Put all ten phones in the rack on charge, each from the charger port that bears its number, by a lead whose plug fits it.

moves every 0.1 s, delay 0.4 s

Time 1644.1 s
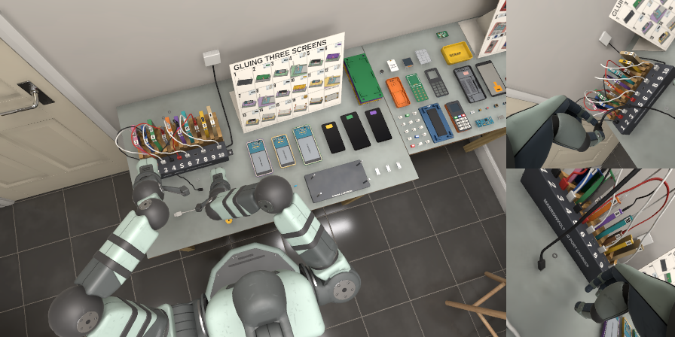C574 R478797322514599504471500596011t512523604i513556605m505536562r492534555e519696290 L436735311486599496528500404004t512473604i513449606m506462553r492464547e425668229

Lt503490497i502512496
hold
R501500499
R499501499500500501500e502505505
R496503498500499503500
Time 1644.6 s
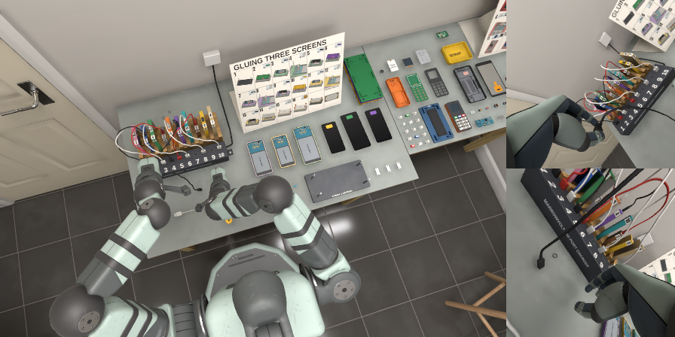C574 R478797322514599504471500596011t512523604i513556605m505536562r492534555e519696290 L436734311486599496528500404004t512473604i513449606m506462553r492464547e425668229

R494504498500499504500e504510510
R492506497499499505500
R489507496499499506500e504515512
R487508495499499506500e504517513
R487508495499499506500
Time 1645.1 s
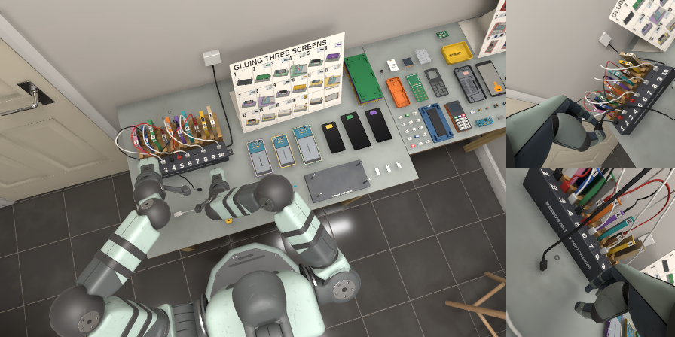C574 R476798321511599504470499596011t512523604i513556605m505536562r492534555e519698292 L436734311486599496528500404004t513473605i514449606m506462553r492464547e425668229

R487508496499498507500
R487508495499498507500
R487507495499499507500
R486507495500499506500e500516506
R486507495500499505500e501519507
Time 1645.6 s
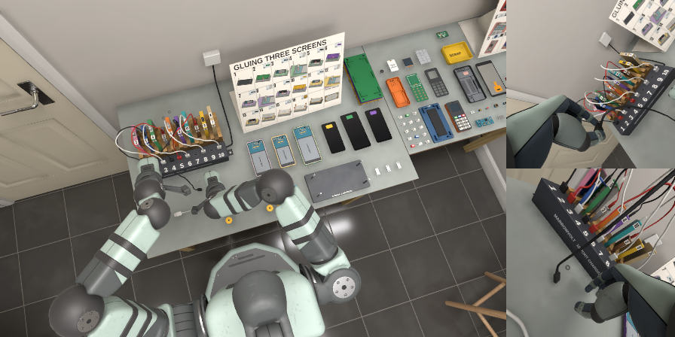C574 R469802319500600502468498595011t512523604i513556605m505536562r492534555e520705297 L436734312486599496528500404004t513473605i514449606m506462553r492464547e425668229

R487505495499499503500
R489501495499499502500
R491499494e496507500
R494499495
R497499498 L502499499t501489497i501512496
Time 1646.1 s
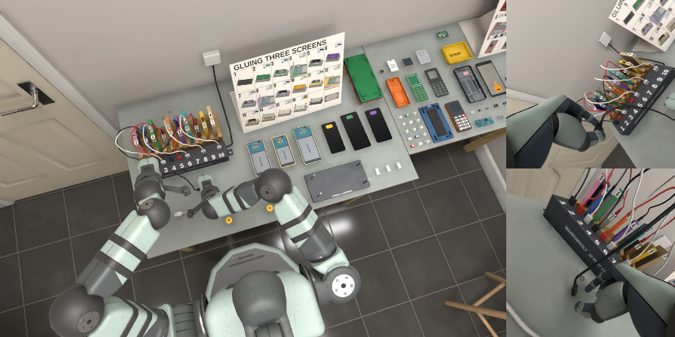C574 R462806317491600501467496594011t512523604i513556605m505536562r492534555e520710299 L436735311486599496528500404004t513473605i514449606m506462553r492464547e425668229

hold
hold
hold
hold
hold
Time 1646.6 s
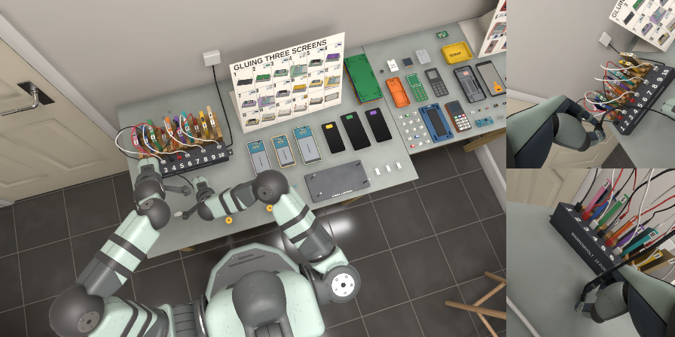C574 R457806316490600500466497594011t512523604i513556605m505536562r492534555e518713298 L436734311486599496528500404004t513473605i514449606m506462553r492464547e425668229

Rt500502500i500498500
Rt500505500i500496500
Ri500496500
Rt500505500i500495500
Rt500504500i500495500
Rt500504500i501495500 Lt500489497
Rt500501500i500499500
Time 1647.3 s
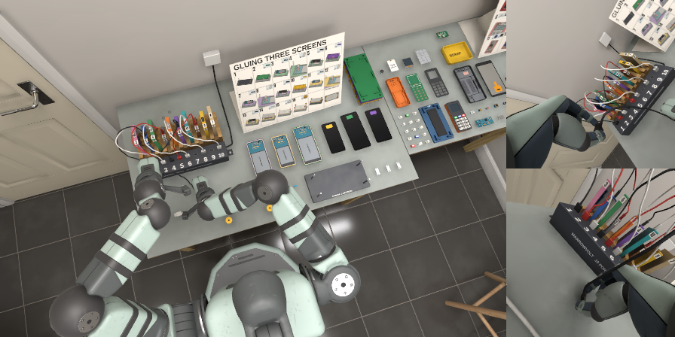C574 R457806316490600500466497594007t513526605i513554605m505536562r492534555e518713298 L436734311486599496528500404004t513473605i513450606m506462553r492464547e425668229

Rt501505498i501495498m500500499r500500499
Rt501509497i501491497m500500497r500500497
Ri501492497
Ri501492497m500500497
Rm500500497r500500498
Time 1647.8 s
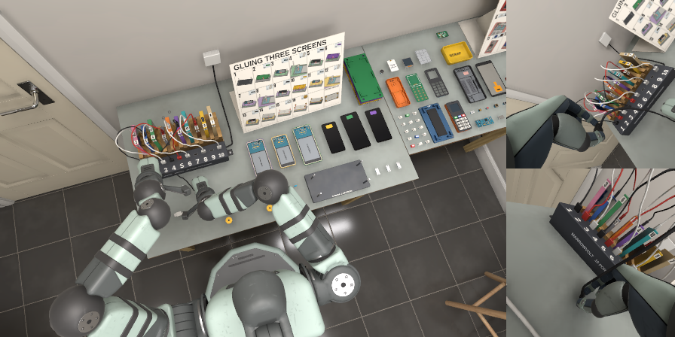C574 R457806316490600500466497594002t513529605i513550606m505536562r492534555e518713298 L436734311486599496528500404004t512473605i513450606m506462553r492464547e425668229

Rr500500498
Rm500500497r500500498
hold
Rt501509497m500500498r500500498
Rm500500498
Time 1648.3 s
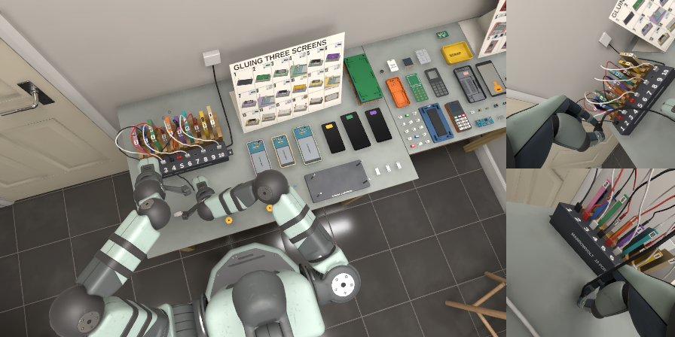C574 R457806316490600500466497594000t513530604i513549605m505537557r492534551e518713298 L436734311486599496528500404004t512473605i513450606m506462553r492464547e425668229

Rt501506498i501495498
Rt500501500i500499500m500500501r500500501
Rt500499500i500499500
Rt500499500i500501500
Rt500499500
Rt500499500
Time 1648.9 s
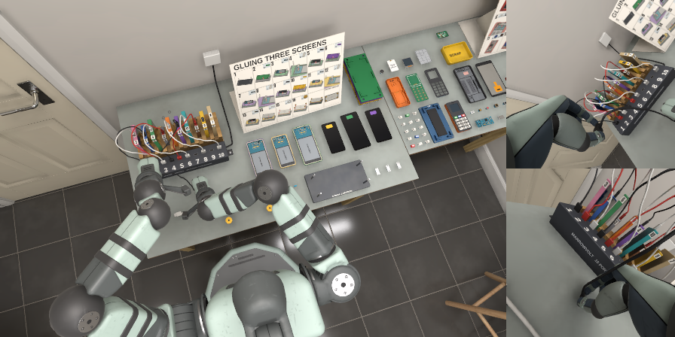C574 R457806316490600500466497594001t513530604i513549605m506537554r492534549e518713298 L436734311486599496528500404004t512473605i513450606m506462553r492464547e425668229

Rt500497500i500502500
Rt500498500
Rt500498500m500500501r500500501
Rm500500502r500500503
Rr500500504
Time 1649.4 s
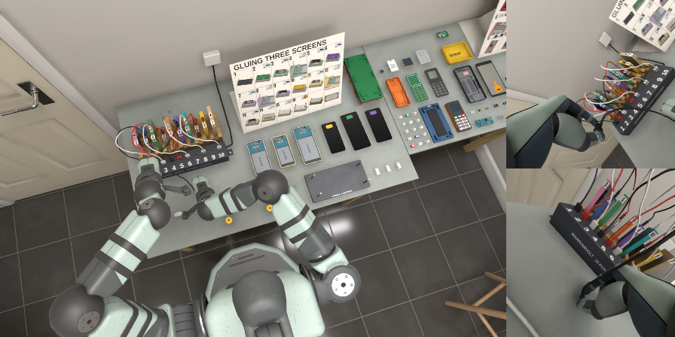C574 R457806316490600500466497594004t513527605i513551605m506537556r492534550e518713298 L436734311486599496528500404004t512473605i513450606m506462553r492464547e425668229

Ri499501500m500500502
Rm500500502r500500502
hold
Rm500500502r500500501
hold
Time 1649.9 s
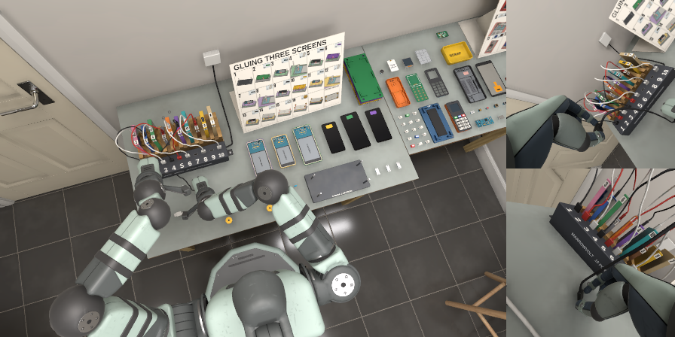C574 R457806316490600500466497594007t513525605i513553605m506537558r492534553e518713298 L436734311486599496528500404004t512473605i513450606m506462553r492464547e425668229

Rm500500502
hold
Rm500500502
hold
hold
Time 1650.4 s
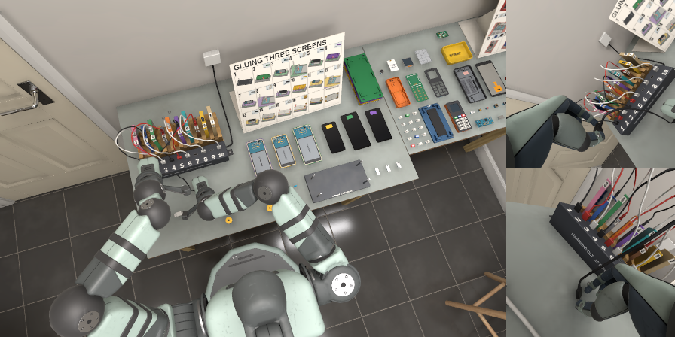C574 R457806316490600500466497594007t513525604i513554605m506537560r492534555e518713298 L436734311486599496528500404004t512473605i513450606m506462553r492464547e425668229

hold
hold
hold
hold
Lt503489497
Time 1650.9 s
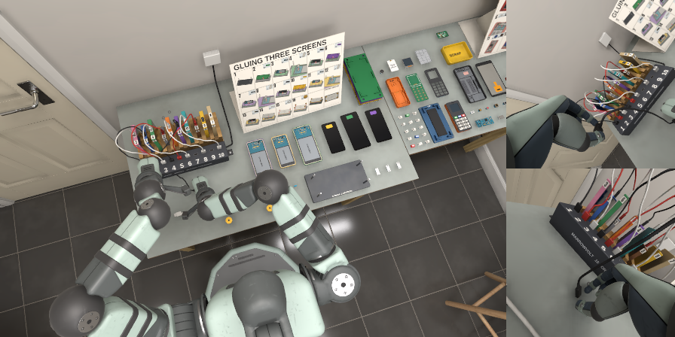C574 R457806316490600500466497594007t513525605i513554605m506536562r492534555e518713298 L436734311486599496528500404004t512473605i513450606m506462553r492464547e425668229

hold
hold
hold
hold
hold
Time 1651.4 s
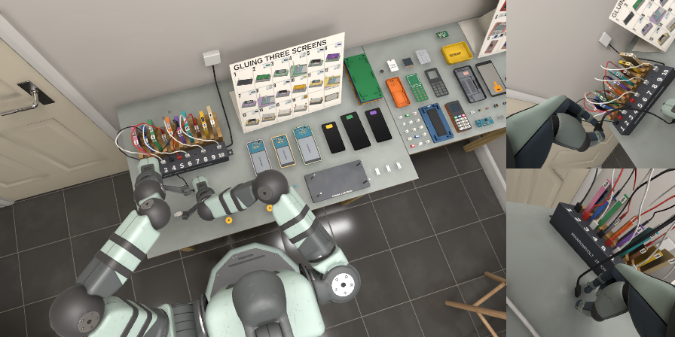C574 R457806316490600500466497594007t513525605i513554605m506536562r492534555e518713298 L436734311486599496528500404005t513473605i513450606m506462553r492464547e425668229

hold
hold
hold
R501500500500501501500
R500500500 Lt500489497
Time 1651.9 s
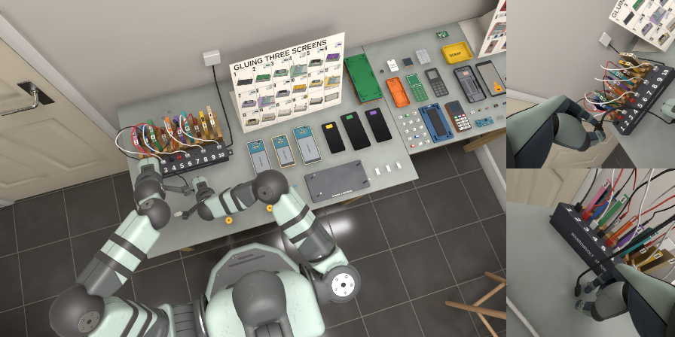C574 R457806316490600500466497594007t513525605i513554605m506536562r492534555e518713298 L436734311486599496528500404005t513473605i513450606m506462553r492464547e425668229

R499500500500502500500e500507502
R498500500500502500500
R498500500500503500500e499510502
R497500499
R496500498
R495499497
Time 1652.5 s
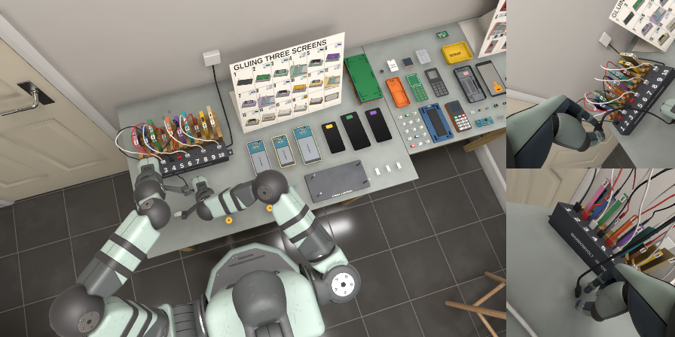C574 R457806316490599500468497595007t513525605i513554605m506536562r492534555e518714299 L436734311486599496528500404005t512473605i513450606m506462553r492464547e425668229

R496499497
R497499498e498505499
R499499499
hold
hold
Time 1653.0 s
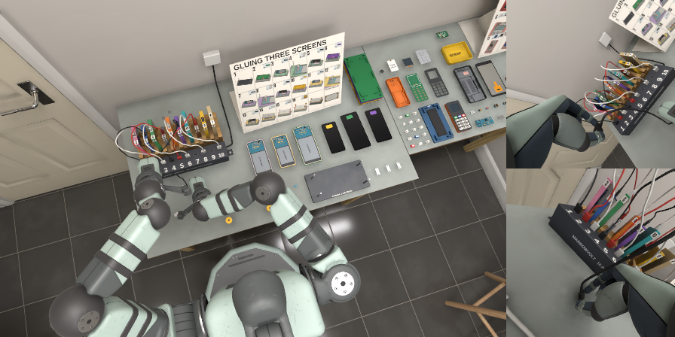C574 R454807315490599500470497595007t513525605i513554605m506536562r492534555e516717298 L436734311486599496528500404005t512473605i513450606m506462553r492464547e425668229

hold
hold
hold
R500500499t500502500i500498500
Rt500505500i501495500
Rt500505500
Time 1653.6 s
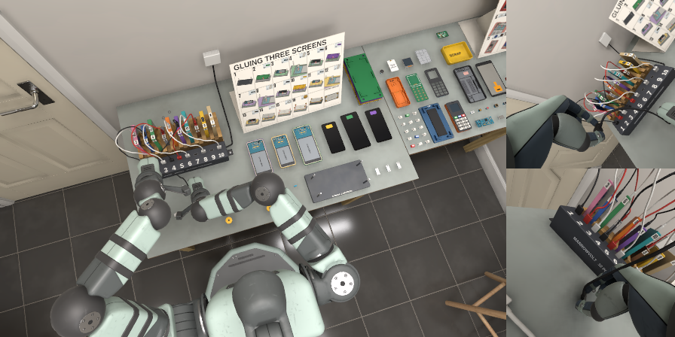C574 R454807315490599500470497595007t513525605i513554605m506536562r492534555e517718298 L436734311486599496528500404005t512473605i513450606m506462553r492464547e425668229

Rt500505500i501495500
Rt500501499i500498499
Rt501505498i501494498m500500499r500500499
Rt501509497i501491497m500500497r500500497
hold
Rm500500497
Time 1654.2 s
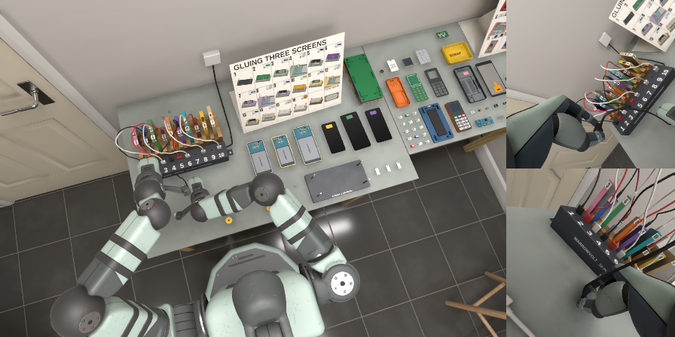C574 R453807315490599500470497595002t513529605i513550606m506536562r492534555e516718298 L436734311486599496528500404005t512473605i513450606m506462553r492464547e425668229

Rm500500497r500500498
Rr500500498
Rm500500497r500500498
hold
Rm500500497r500500498
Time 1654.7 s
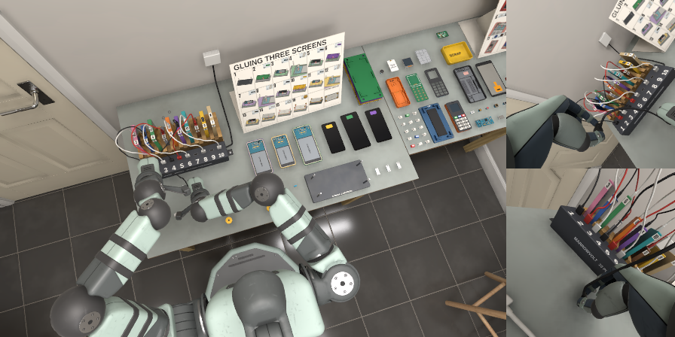C574 R453807315490599500470497595000t513530604i513549605m506537558r492534551e516718298 L436734311486599496528500404005t512473605i513450606m506462553r492464547e425668229

R502498499500501502500
R503497499499501505500 L502501499
R505495500497500508500m500501498r500501498 Lt502489497
R506494501496500510500 L503502500
R507495502496500512500 L504502500
R507497501496500514500 L504503500
R508499501496499514500 L504503499
